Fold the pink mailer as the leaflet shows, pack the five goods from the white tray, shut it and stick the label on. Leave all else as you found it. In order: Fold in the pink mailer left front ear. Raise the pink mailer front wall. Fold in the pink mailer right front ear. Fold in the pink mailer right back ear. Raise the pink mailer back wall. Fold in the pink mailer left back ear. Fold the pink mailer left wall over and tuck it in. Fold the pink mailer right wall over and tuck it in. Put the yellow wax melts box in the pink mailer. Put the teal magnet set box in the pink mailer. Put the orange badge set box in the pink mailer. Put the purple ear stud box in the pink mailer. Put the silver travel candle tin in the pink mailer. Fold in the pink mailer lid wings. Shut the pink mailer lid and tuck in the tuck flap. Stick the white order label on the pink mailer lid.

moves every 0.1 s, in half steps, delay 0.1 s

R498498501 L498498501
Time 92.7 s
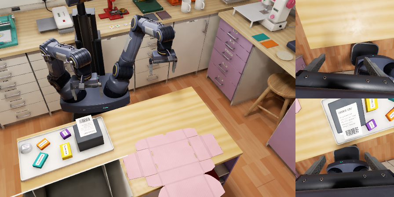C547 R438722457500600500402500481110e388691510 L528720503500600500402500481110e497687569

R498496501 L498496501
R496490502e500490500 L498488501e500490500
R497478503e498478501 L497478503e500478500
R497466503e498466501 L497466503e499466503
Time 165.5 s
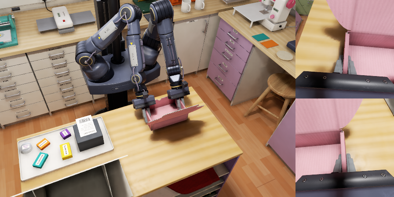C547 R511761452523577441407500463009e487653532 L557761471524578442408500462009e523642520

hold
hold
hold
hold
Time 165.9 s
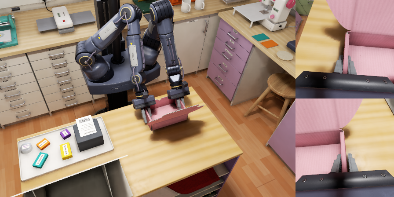C547 R511762452523578441407500463022e486653531 L557761471524578442408500462010e523642520

R507512495495502498500
R507502495496502500500 L502502495497500499500
R506478498498502501500 L502480495500502500500
R503460501509502505500 L502462495510502502500
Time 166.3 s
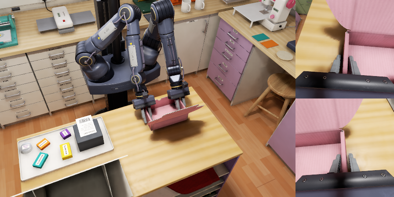C547 R511762453524578442407501463022e485652530 L557761471523578442407500463022e524641521

R493452509527502512500 L498452505528500510500
R489454514543502518500 L496452515544500516500
R487452515552502523500 L498452520554498518500
R487452516554502524500e428480405 L499452522558498518500
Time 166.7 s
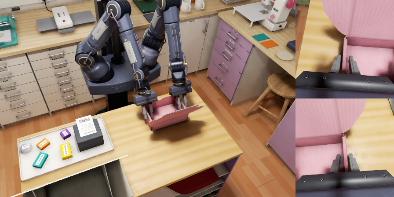C547 R511753454517589457407500464022e471640518 L557753472517589457407500464022e534634536

R482456514549502533500 L500456524560498509500
R474464511540504546500 L507462525560496493500
R477476508524504540500 L506476519545496487500
R489488505511502519500 L504490509
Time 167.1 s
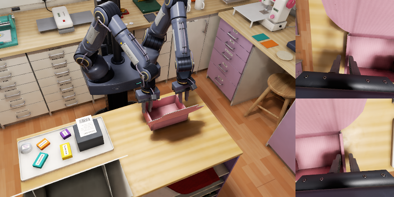C547 R508744457493599489407489464022e464640504 L558744476513599497408511463022e539636537

L501498506506500498500
hold
hold
hold
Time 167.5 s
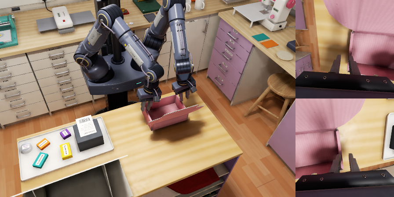C547 R506743457484599494408483464022e466641503 L558743477516598506408517464022e538636534

hold
R496502500 L498502501
hold
hold
hold
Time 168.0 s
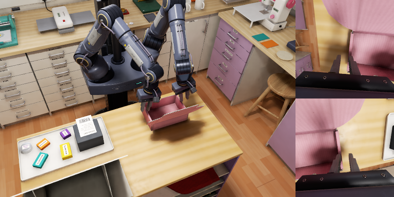C547 R506743457484599494408483464022e466641503 L558743477516598507408517464022e538636534

R498516496500498500500 L498516501
R499532492500496500500 L500532500500498500500
R499536494 L500536500
R499528498 L498528501
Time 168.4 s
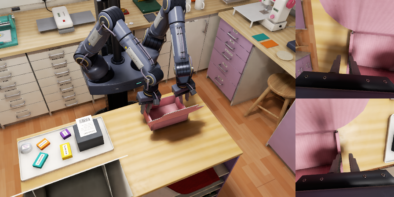C547 R506747456484598494409483463022e467643502 L559747477516598507409517463022e538638532

R498522501 L498522501
R498522501501500502500
hold
hold
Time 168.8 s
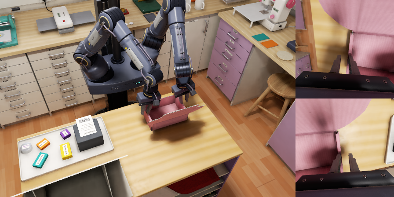C547 R506748456485599493409483463021e468643501 L558748477516599506409517463021e538638530

hold
hold
R498520501
hold
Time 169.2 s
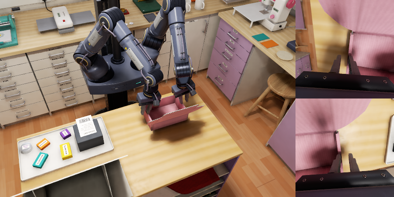C547 R506748456485599494409483463021e468644501 L558748477516599506409517463021e538638530

R492498497497500499511 L502498499498502501500
R483460492495500493500 L507458495495510504500
R460440478490498482540 L515430485486522513496
R426450465485496470500 L524430479474538525500
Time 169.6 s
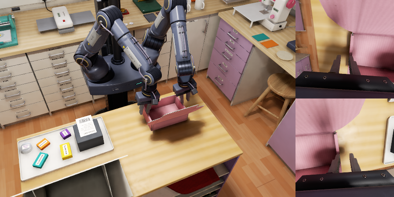C547 R505743454488599492408486463034e465642502 L560743476513599503407514467022e539637533

R400478450482496469530 L532450473468548531500
R392494442488498477500 L538460468464552533506
R391500440493498488500 L538464468464552533493
R392502442 L536464471463552531500
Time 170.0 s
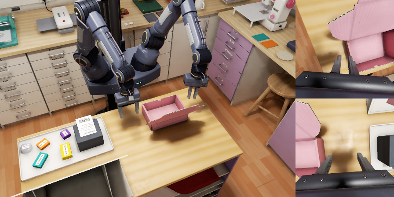C547 R485739443507598482408499461071e443633501 L567733470489597480401488499012e550637546

R387502440 L536462471464554533500
R388502442 L534462472464554533500
R388502442500500500500 L535464474464554533496
R388502442 L534462477462554534500
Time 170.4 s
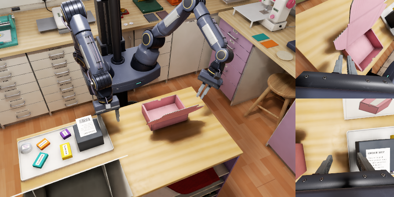C547 R462739431508598481408500461071e429632497 L574725464457584468413471541005e563643547

R388502442 L534460479464554533500
R392502442 L532460479466552532500
R392502442500498500500 L524458479464550529495
R390502443 L505450476464548522500
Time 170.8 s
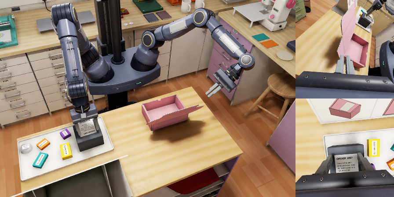C547 R439740418509598481408500460071e420635491 L582716459427562471443469576000e578660539

R388502444 L475444472466538506500
R387502440e482526458 L441442469469524489500
R410502454 L437454475479510483500
R454502479 L462476488491502489500
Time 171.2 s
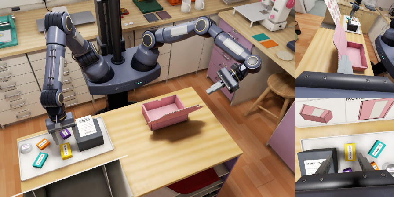C547 R417740406509598481408501460071e414639484 L576705453420555475463489592000e580668532

hold
L501500502
R501498502
hold
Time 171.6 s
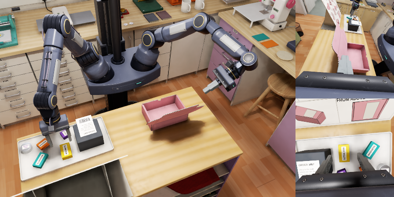C547 R414741405509598481409500460071e413641482 L573704452422557474463491593000e577663534

hold
R499496503 L499498503
hold
hold
hold
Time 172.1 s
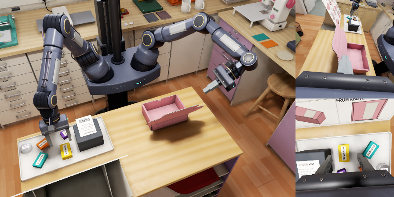C547 R414740405509598481408500460071e413641482 L573704452422557474463491592000e577663533

R501536508500504500500
R502570514500508500500
R500586511 L498498501
R500576504498504501481
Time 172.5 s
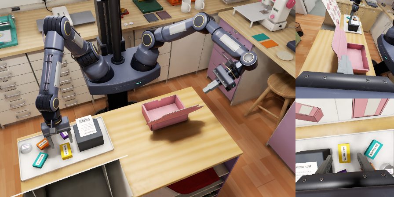C547 R414747406508598481407500462071e414642479 L573704452422557474463491592000e577663533

R501562502
R501544502500500500500
R499524503
hold
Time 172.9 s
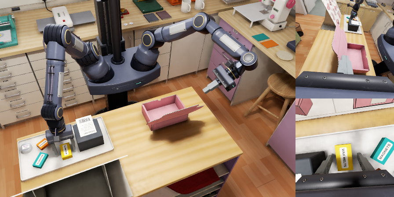C547 R414761406507598481407500464071e414648473 L573703452422557474463491592000e577663533

hold
R501498502500500500460
R501498502500500500460
R498500501500500500490
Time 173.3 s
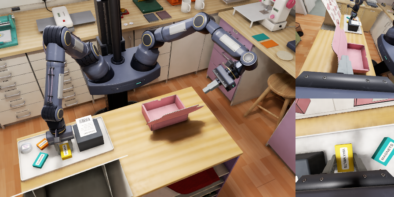C547 R414762406507598481407500464045e414648472 L573703452422557474463491592000e577663533

R498500501500500500490
R499496503500500500490
R499484503
R498468501
R500440500
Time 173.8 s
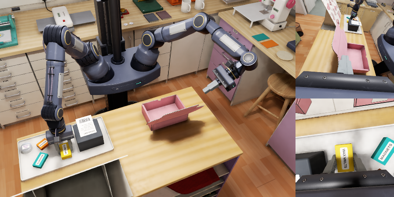C547 R414760407507598481407500464044e414648473 L573704452422557474463491592000e577663533

R501416502
R499404503
R498408501
R498442501
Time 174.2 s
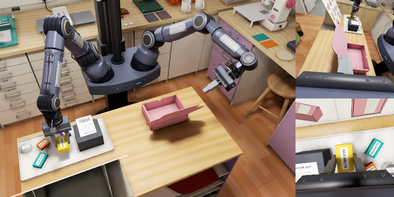C547 R414743407507598481407500464044e414641481 L573703452422557474463491592000e577663533

hold
R501498502
hold
R507498506
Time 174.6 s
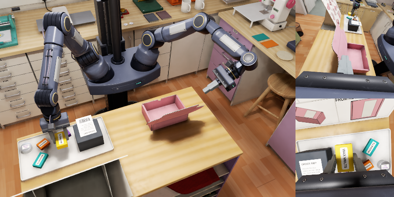C547 R414739406507598481407500464044e413639484 L573704452422557474463491592000e577663533

R546500526
R589498549
R615496564
R613498564
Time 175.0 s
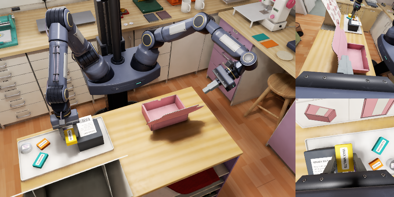C547 R426739413507598481407500464044e415637487 L573703452422557474463491592000e577663533

R615498564
R614498562
R615498564e545488524
R612498562500498500500e551492522
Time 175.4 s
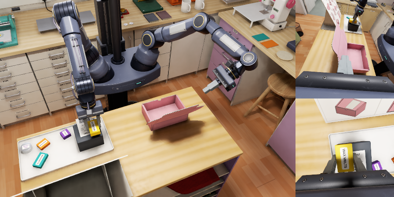C547 R450739425507598481407499464044e422633494 L573704452422557474463491593000e577663533

R615498564e553494523
R612498562e554496520
R610498561e558498518
R612498562e563502520
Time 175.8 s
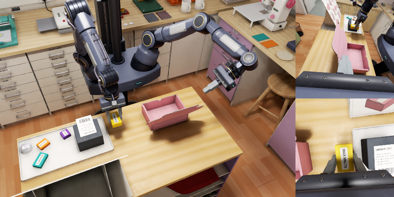C547 R474738438507598481407499463044e433632499 L573703452422557474463491592000e577663533

R612500562e566506521
R609502560e566510521
R607502560499498498500e567512523
R602504558e567514523
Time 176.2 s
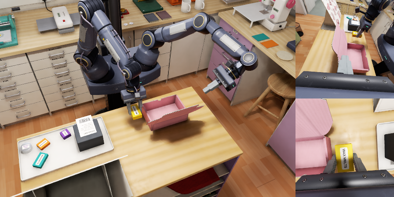C547 R497739451507598481407499463044e446633504 L573704452422557474463491592000e577663533

R601506557e567518523
R599506553e567524523
R598506555
R598504555 L496498502
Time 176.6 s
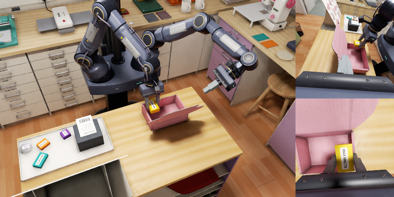C547 R518740462507598481407499462044e460636509 L573704452422557474463491592000e577663533

R598506555
R595512553
R570534540
R543560525
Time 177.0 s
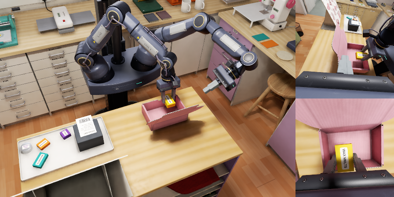C547 R539743473507598481407499462044e473643515 L573704452422557474463491592000e577663533

R517580510
R503584503
R496566502
R496540502
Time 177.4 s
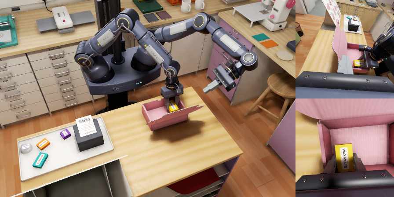C547 R543759475507598481407499462044e483651515 L573704452422557474463491592000e577663533

R496516502
hold
hold
R497500497
R497500493500500500514
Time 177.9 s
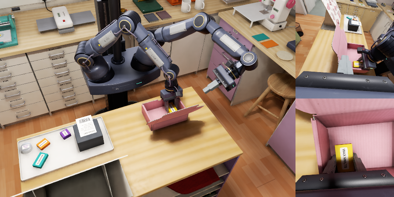C547 R543762475507598481407500462044e485654514 L573704452422557474463491592000e577663533

R497500493500500500512
hold
hold
R497492499
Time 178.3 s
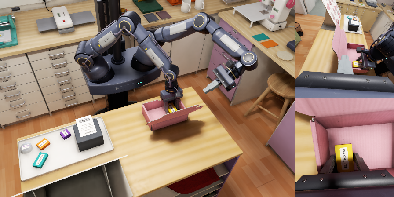C547 R543763474507598481407500462058e485654513 L573704452422557474463491592000e577663533

R497462499
R496426500
R488402497
R474396490
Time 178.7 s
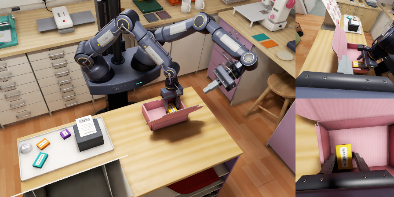C547 R542755474507598481407500462056e482650514 L573704452422557474463491592000e577663533

R436426469500504500500
R397464449500506500506
R376486436500508500500
R374490437500508500500
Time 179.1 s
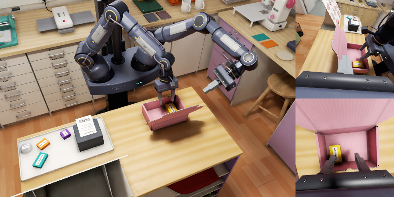C547 R531740468507598481407500464056e469640512 L573704452422557474463491593000e577663533

R374492437500508500500
R374494437498508501509
R377494438499510503500
R374496437501512502500
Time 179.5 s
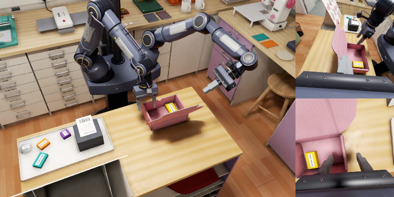C547 R505739454507598480405500469066e453634507 L573704452422557474463491592000e577663533

R376498436500514500500e445490478
R374500435500516500500
R375500439500518500500
R374500437500520500500
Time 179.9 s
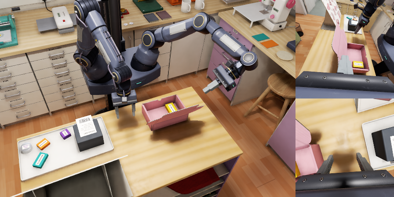C547 R480739441505598480402500478066e441632502 L573704452422557474463491592000e577663533

R374500437499520503500
R377500438499518503500
R374502437500518500500
R377502438500518500500
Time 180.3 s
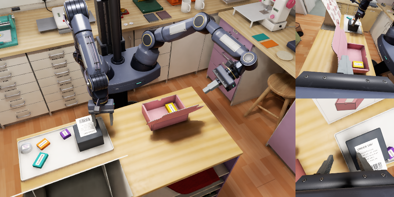C547 R454739428501598480400500492066e431632497 L573704452422557474463491592000e577663533

R375500439498518501500
R380500439498518501500
R375500439500520500500
R377502438500518500500
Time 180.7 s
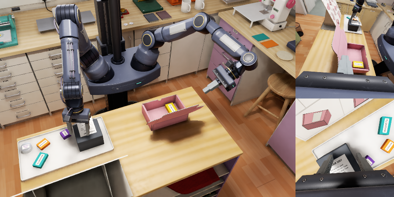C547 R429739415499598479400500505066e423635490 L573704452422557474463491592000e577663534

R375502439498518501500
R380500439498518501500
R377500438500518500500
R384500444500518500500
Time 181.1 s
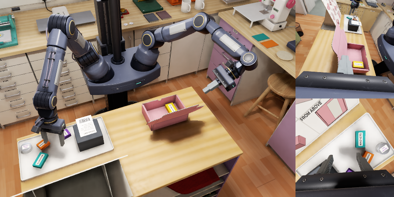C547 R404740402496598480402500518066e417642480 L573704452422557474463491592000e577663534

R428502466
R474498490
hold
R501496502
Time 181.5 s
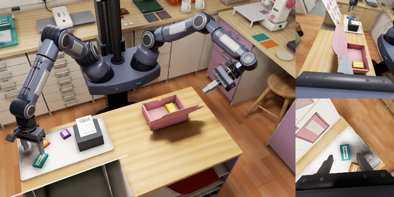C547 R388740393495598481403500526066e413648472 L573704452422557474463491592000e577663534

hold
R501506502
R502534504
R502566506498496501500
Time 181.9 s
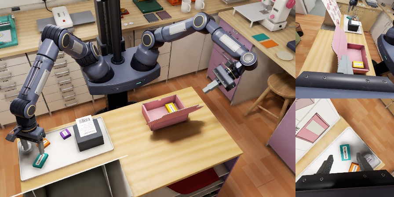C547 R388741393495598480403500526066e413648472 L573704452422557474463491592000e577663534

R501582506498494501500e504530470
R501580506500494500481
R500566504
R501546502
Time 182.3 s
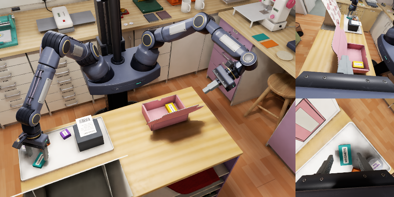C547 R388756394495598480403500523066e413654467 L573704452422557474463491592000e577663534

R499524503
hold
R501498502498500501500
R501498502498500501460
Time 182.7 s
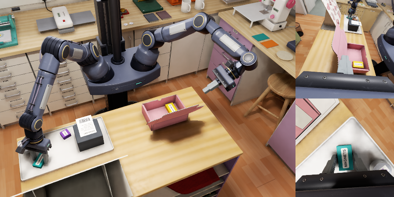C547 R388763394495598480403500522047e413657464 L573704452422557474463491592000e577663534

R500498500500500500460
R500498500500500500490
R501498502500500500490
R501496502500500500490
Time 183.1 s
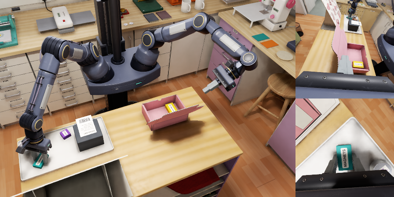C547 R388763394495598480403500522039e413657464 L573704452422557474463491592000e577663534

R499484503
R498466501
R499438503
R499418503
